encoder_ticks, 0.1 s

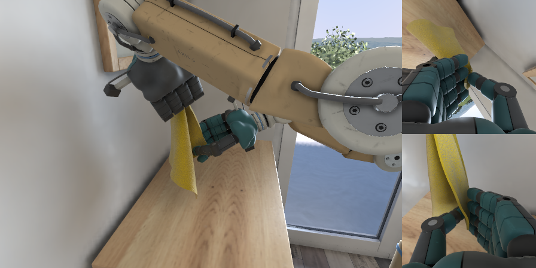R joints 6 0 108 19 -49 72, 642 -162 1117, 88 27 -40, 29 -96 0, 0, tips 0 -16 181, 43 7 184, 14 7 184, -14 7 184, -43 7 184. L joints 68 5 49 58 -92 163, 694 -83 1286, 5 -74 -67, 70 -45 55, 0, tips 0 11 177, 43 -12 183, 14 -12 183, -14 -12 183, -43 -12 183. Torso joints 726. Camera 506 472 1423, 19 -91 -38, -98 -20 0
2120,2053,3277,2264,1487,2866,0,0,-16,181,43,7,184,14,7,184,-14,7,184,-43,7,184,2822,2108,2610,2704,1007,3898,0,0,11,177,43,-12,183,14,-12,183,-14,-12,183,-43,-12,183,726

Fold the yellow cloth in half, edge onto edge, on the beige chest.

2120,2053,3277,2264,1487,2866,0,0,-5,176,43,2,182,14,2,182,-14,2,182,-43,2,182,2822,2108,2609,2705,1007,3898,0,0,10,177,43,-11,182,14,-11,182,-14,-11,182,-43,-11,182,726
